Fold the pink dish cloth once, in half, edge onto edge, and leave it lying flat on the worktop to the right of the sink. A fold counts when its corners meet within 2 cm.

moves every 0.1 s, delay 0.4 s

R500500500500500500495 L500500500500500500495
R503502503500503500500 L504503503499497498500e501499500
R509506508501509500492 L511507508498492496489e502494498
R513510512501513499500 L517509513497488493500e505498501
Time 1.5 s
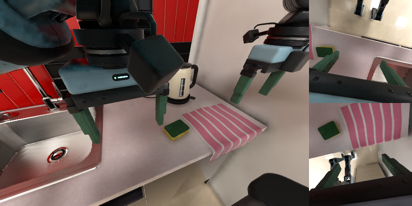C535 R569539316500600501594500535110e629503270 L490541287501600500406501465110e421514267

R515511513501516499494 L521510514497485492494e506505504
R515511514502517499500 L521512515496484492500e507509506
R516511514502516499494 L520512515496485491494
R516511514502516499500 L520511514497485491500
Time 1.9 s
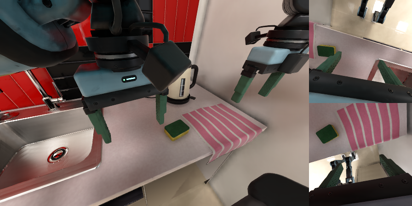C535 R573542319501600502598499521092e630504270 L496544291508600497412506452092e422513267

R515511513501517499494 L520511514497484492494
R514510513501517499500 L520510514497484491500
R515510513502516499494 L519510515497485491494
R514510513502516500500 L519510514496485491500
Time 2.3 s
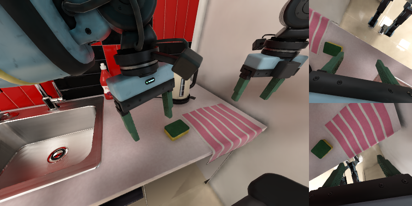C535 R579546325502600504600498499086e632508270 L504548296520598495425512435086e425517269

R514510513502517500495 L519510514496484491495
R515510513502517499500 L518510514497484492500
R514510512501516499494 L518510515497485492494
R514510512501516499500 L519510515497485491500
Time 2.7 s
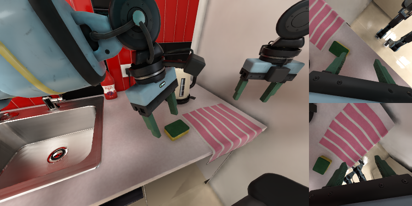C535 R586551330504600505596498474074e634510270 L513553302534594495444516419074e427522272

R515511513502517499494 L519510515496484491494
R515511513502517499500 L518510515496484491500
R515510512501516499494 L518510515497485491494
R515510513501516499500 L518510515497485492500
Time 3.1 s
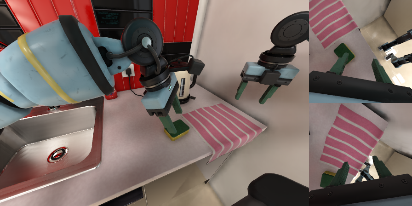C535 R592555336506600506587497450063e634511271 L521557309546589500467517407063e429527274

R515510513502517499494 L519509515497484492494
R515511513502517499500 L519510516497484491500
R515510513502516499493 L519510517497485491493
R515511513501516499500 L519510517496485491500
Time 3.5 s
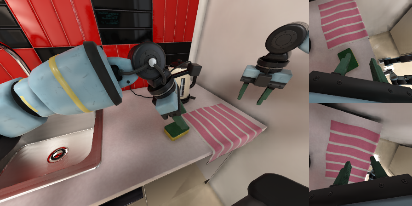C535 R600560342509599505569498427045e634512272 L530562316557582508495513401045e431532275

R516511514501517499496 L519511517496484491496
R515510513502515499500 L518510516497486492500e511502502
R512509511502512499500 L515509514498488494500e509502501
R508506507501508500500 L510505509499492496500e507503501
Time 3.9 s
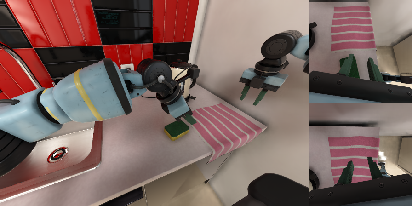C535 R606565347511599505551499414038e632512275 L537566322564575516517507402038e435536276

Le502501500
hold
R500501499
hold
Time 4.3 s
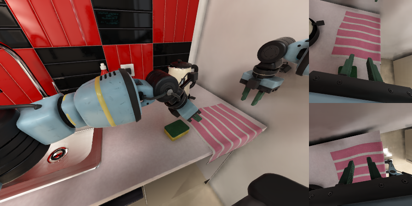C535 R611568352513599504534500406034e631512277 L544569328567570525534500406034e439538277

R505506499500499500500 L504505496
R511514498500498500500 L510512490500499501500
R516525496500496500500 L516522486499499502500
R518535496500495500500 L520530485
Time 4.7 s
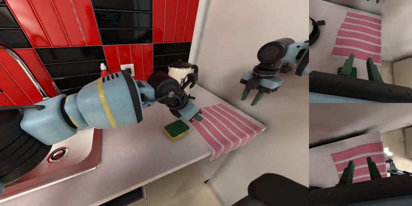C535 R611569352513599505534500406034e631512277 L544570328567570525535500406034e439538277

R513537497 L518533490e513517502
R506532498500499500500 L512530497500500501500e510524501
R501526499 L507525501e510527501
R500522500 L505521501e508527500
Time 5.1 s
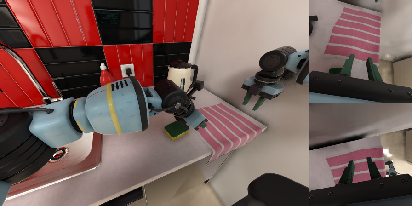C535 R618581350513599505539500408034e636520275 L551580322566571525535500407034e443540278

R500514500 L504514501e504519499
R500506500 L501506501
hold
hold
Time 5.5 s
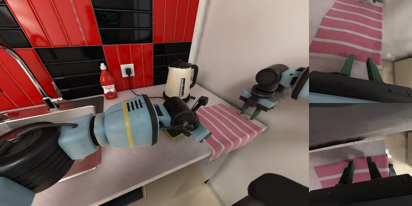C535 R619592350513599505539500408034e638526275 L555590322565572525536500407034e447551278

L500500500
R500501500500499500500
R500502500 L501501500500501500500
R500503500
R500504500
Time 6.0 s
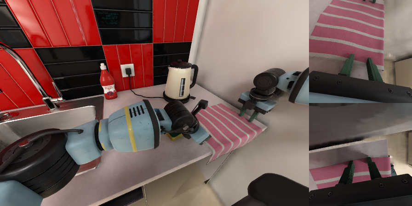C535 R619592350513599505539500408034e638527275 L555591322565571525536500407034e448552278

R500504500500500500500
L501501500
hold
R500503500500500500491 L501501501500500500491
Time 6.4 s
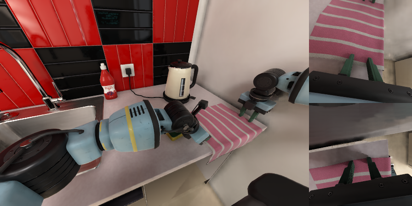C535 R619593350513599506540500408034e638527275 L555591322566571525535500406034e448553278

hold
R499504502500500500490 L500501502500500500487
R499503503500500500490 L499500503
R499503503500500500490 L499500504500500499491
R499503504500500500493 L499501505
